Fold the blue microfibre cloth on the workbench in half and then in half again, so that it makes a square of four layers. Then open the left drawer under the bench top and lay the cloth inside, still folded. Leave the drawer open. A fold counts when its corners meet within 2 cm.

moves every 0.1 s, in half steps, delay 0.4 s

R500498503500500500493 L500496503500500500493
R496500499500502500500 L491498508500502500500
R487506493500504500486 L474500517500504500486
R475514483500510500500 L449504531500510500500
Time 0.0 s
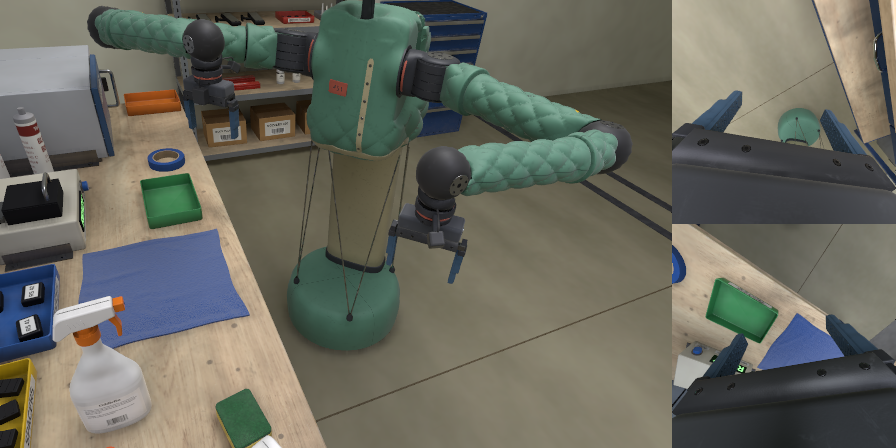C537 R434630508500600500594500465110e345593595 L553649410500600500406500535110e658608480

R462522473500516500494 L425508543500514500494
R454528464499518499500 L406512553500518500500
R451532462499518499493 L398514559500520500493e430508463
R448532461499520501500 L396514560500520500500e424504463
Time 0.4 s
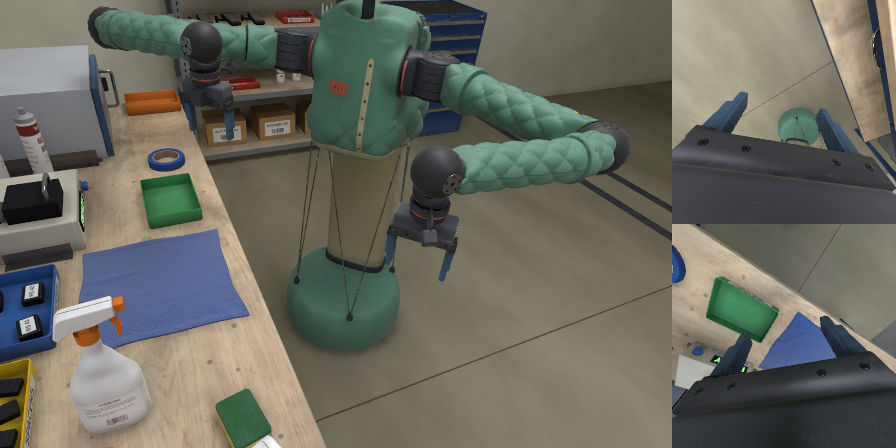C537 R432631506500600500593500463096e345594595 L549649412500600500407500537096e657608479

R449530460499520501493 L396514560500520500493e418508463
R451530459499520501500 L395516562500520500500e414508464
R451530459500520500493e504516482 L395514562499522501493
R451534459500522500500e504512482 L396514560499522501500
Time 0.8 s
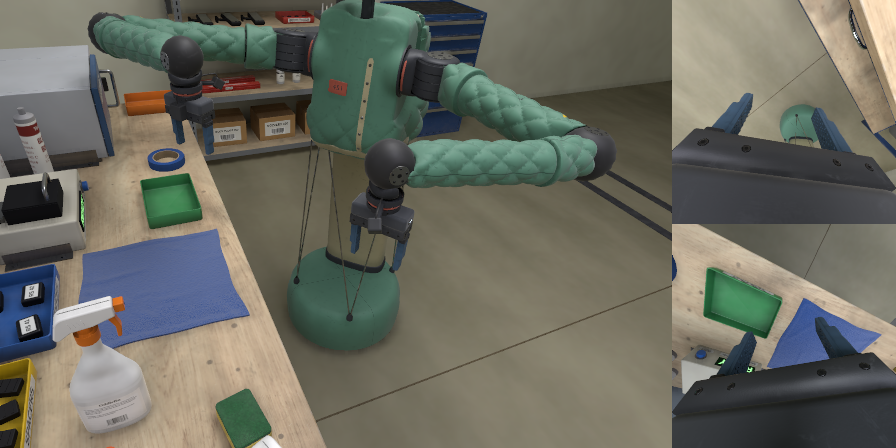C537 R421639497500600500586500449083e344598596 L527653424500600500414500551083e644609472

R451530459499522501493 L396512560501520501493
R452532460499520501500 L395518562501520501500
R451530459499520501493 L398514559500520500493
R452530457499520501500 L396514560500520500500
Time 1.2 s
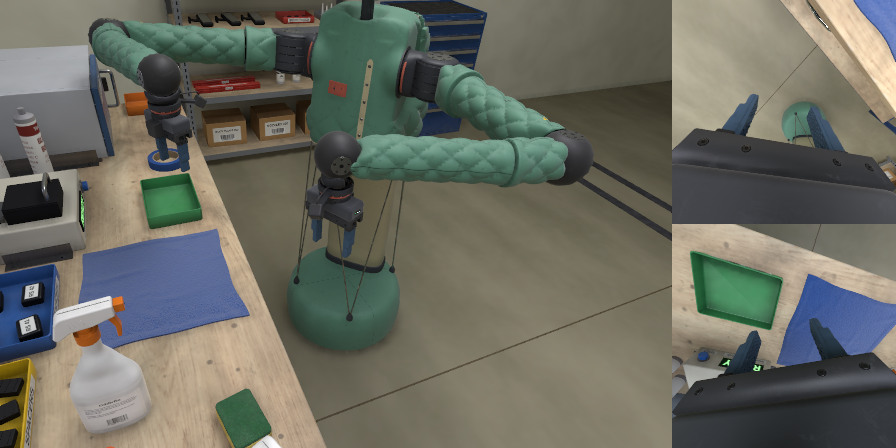C537 R410646487501600501577500436069e344601595 L504657436500600499423501564069e628609465

R454530459499520501494 L401514559500520500494
R454530459499520501500 L401514559500522503500
R454530459500522500493 L398514562500522503493
R454530459500522500500e513510465 L399514560500520500500
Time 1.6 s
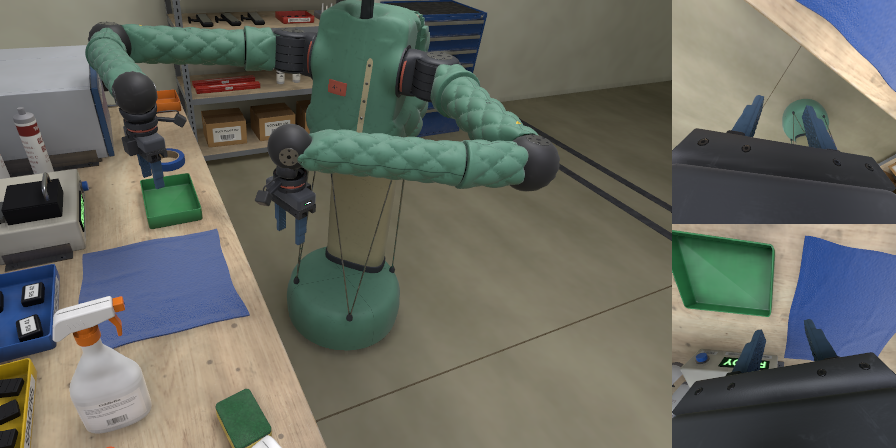C537 R400653479500600500568500427055e344603593 L484660448501600500432500573055e612611461

R452528457499520501496e513514465 L398514559500520500496
R452530457499520501500e514518460 L398516559499520501500
R454532459499520501500 L402516557500520503500
R458538463499516501500 L415524553500516503500
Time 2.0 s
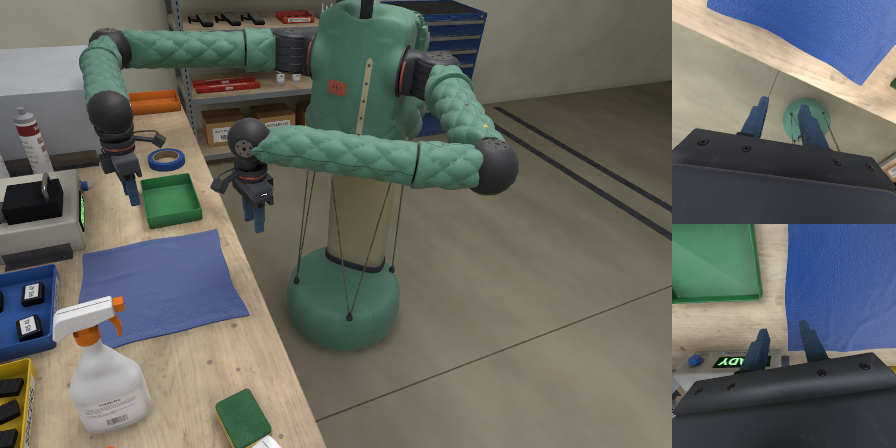C537 R390660470501600501556500417042e345606590 L462664460500600500444500583042e591613458

R463544466499512501500 L430534543500512500500
R472550472 L449546531500506500500
R475554477 L463554522
R480544483 L477546514
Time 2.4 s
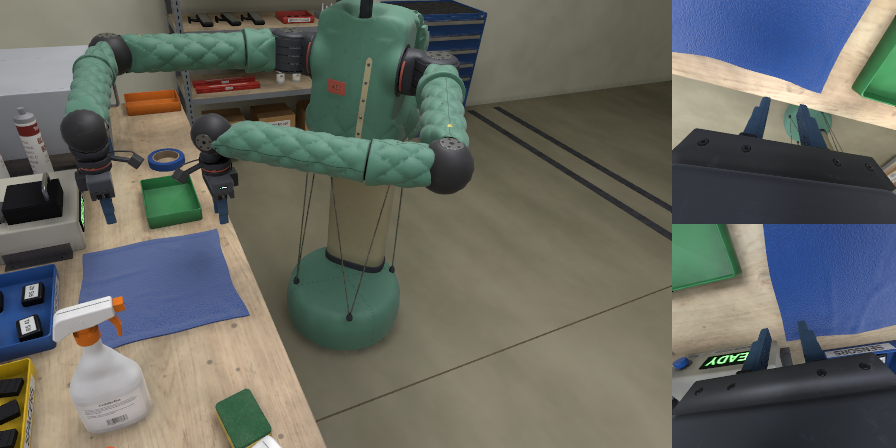C537 R379667461500600501543500410038e347608585 L441668472500600500457500590038e569615459

R489532489 L487532513
R496516496 L494516508
hold
hold
